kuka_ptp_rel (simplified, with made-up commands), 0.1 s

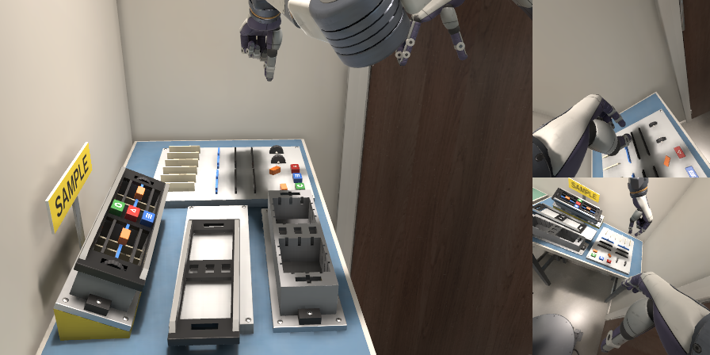R joints 15 12 -49 126 22 -94 21, 333 44 238, -21 3 -98, 71 69 -13, 96, tips 15 -12 123, 21 106 124, 4 106 125, -13 107 122, -28 104 102. L joints 16 49 -21 100 57 -60 -10, 538 309 204, -1 0 -100, -87 50 0, 6, tips 15 -31 124, 15 -61 126, 6 -44 74, -10 -40 66, -21 -39 60. Torso joints 931. Base. Camera -284 963 470, 71 -56 -44, -62 -79 1

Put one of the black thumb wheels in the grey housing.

R: PTP_REL {A1 0.07, A2 -0.07, A3 0.01, A4 -0.16, A5 0.03, A6 0.01, A7 -0.03}
L: PTP_REL {A1 0.09, A2 -0.06, A3 -0.04, A4 -0.21, A5 0.08, A6 0.01, A7 -0.14}
L: GRIP(5.7)
SET_base({forward 0.5, left -0.4, turn_left -1.18})
